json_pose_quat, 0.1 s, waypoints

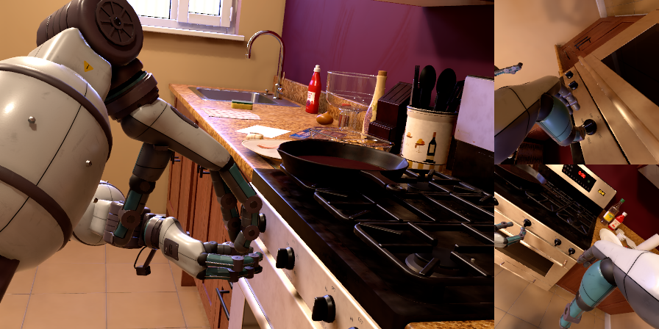R 626 -299 1010, 0 0 -100, 100 0 0, 119, tips 21 -13 152, 30 130 154, 6 130 155. L 807 20 838, 100 0 0, 0 100 0, 41, tips 21 -28 153, 30 -89 155, 6 -89 154. Camera 521 -939 1254, 26 94 -23, 96 -24 10
{"right": {"position": [0.626, -0.299, 1.010], "rotation": [0.001, 0.707, 0.707, 0.000], "gripper": 0.119, "thumb": [0.021, -0.013, 0.152], "index": [0.030, 0.130, 0.154], "middle": [0.006, 0.130, 0.155]}, "left": {"position": [0.807, 0.020, 0.838], "rotation": [0.707, -0.002, 0.707, -0.001], "gripper": 0.041, "thumb": [0.021, -0.028, 0.153], "index": [0.030, -0.089, 0.155], "middle": [0.006, -0.089, 0.154]}}

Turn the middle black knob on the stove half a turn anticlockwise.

{"left": {"position": [0.848, 0.020, 0.833], "rotation": [0.707, -0.002, 0.708, -0.001], "gripper": 0.029, "thumb": [0.022, -0.033, 0.153], "index": [0.030, -0.081, 0.155], "middle": [0.006, -0.081, 0.154]}}
